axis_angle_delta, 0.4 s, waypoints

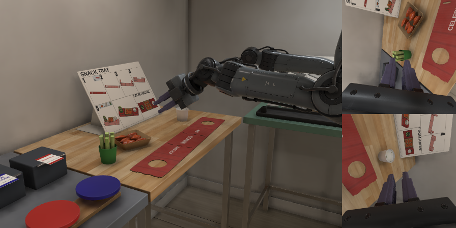R 610 -245 204, 82 0 -57, 57 0 82, 18. L 580 249 206, 82 0 -57, -57 0 -82, 18. Base. Camera 69 1076 461, 48 -83 -28, -87 -50 -1

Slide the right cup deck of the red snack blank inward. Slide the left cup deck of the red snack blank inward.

right position: 0.0 0.0 -10.0
left position: 0.0 0.0 -9.9
base: 0.0 0.0 0.0
